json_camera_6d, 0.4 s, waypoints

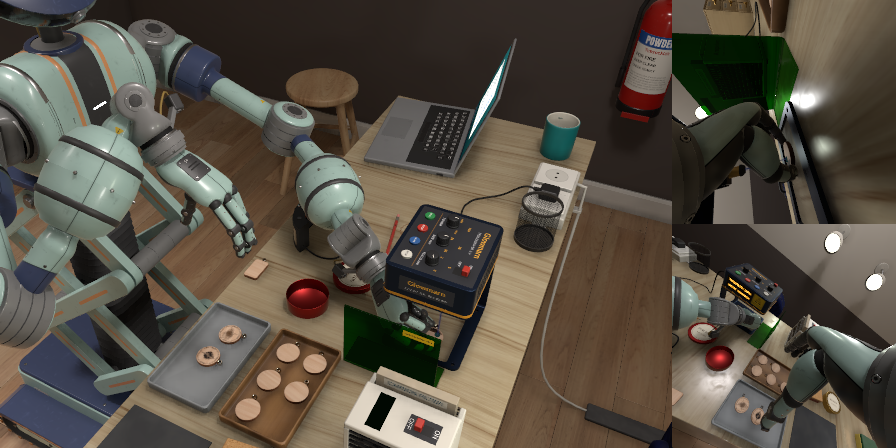R -181 8 958, -1 77 63, 89 29 -35, 96, tips 15 -12 123, 21 106 124, 4 106 125, -13 107 122. L 162 194 1106, 81 51 30, 11 -63 77, 23, tips 15 -20 124, 15 -73 126, 6 -44 75, -10 -40 66. Camera 862, 0 -77 -63
{"right": {"position": [-0.181, 0.008, 0.958], "rotation": [0.449, -0.563, 0.694, 0.893, 0.288, -0.345], "gripper": 0.096, "thumb": [0.015, -0.012, 0.123], "index": [0.021, 0.106, 0.124], "middle": [0.004, 0.106, 0.125], "ring": [-0.013, 0.107, 0.122]}, "left": {"position": [0.162, 0.194, 1.106], "rotation": [-0.579, 0.587, 0.566, 0.109, -0.632, 0.767], "gripper": 0.023, "thumb": [0.015, -0.020, 0.124], "index": [0.015, -0.073, 0.126], "middle": [0.006, -0.044, 0.075], "ring": [-0.010, -0.040, 0.066]}}

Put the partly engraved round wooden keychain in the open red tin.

{"right": {"position": [-0.181, 0.008, 0.958], "rotation": [0.449, -0.563, 0.694, 0.893, 0.287, -0.346], "gripper": 0.096, "thumb": [0.015, -0.012, 0.123], "index": [0.021, 0.106, 0.124], "middle": [0.004, 0.106, 0.125], "ring": [-0.013, 0.107, 0.122]}, "left": {"position": [0.162, 0.196, 1.107], "rotation": [-0.572, 0.590, 0.570, 0.111, -0.633, 0.766], "gripper": 0.008, "thumb": [0.016, -0.025, 0.123], "index": [0.016, -0.067, 0.125], "middle": [0.006, -0.043, 0.072], "ring": [-0.010, -0.040, 0.064]}}
